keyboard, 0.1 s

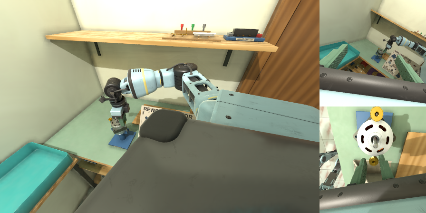R -197 457 440, 0 100 0, 0 0 100, 28. L -373 163 -278, -17 7 98, 96 -21 18, 110. Base. Head -61 39. Camera 633, 0 63 78, 100 0 0

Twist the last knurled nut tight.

R> q13
